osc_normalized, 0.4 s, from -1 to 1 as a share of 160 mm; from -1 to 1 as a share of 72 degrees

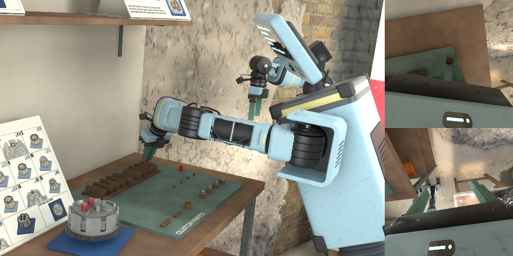R 417 -359 191, 0 0 -100, 11 -99 0, 100. L 699 -1 36, 39 -16 -91, -38 -93 0, 16. Base. Camera -226 1566 602, 42 -88 -24, -89 -45 9

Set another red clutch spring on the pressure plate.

[0.000, 0.000, 0.000, 0.000, 0.000, 0.000, -0.82, -0.010, 0.015, 0.181, 0.000, 0.000, 0.000, 0.99, 0.000, 0.000, 0.000]
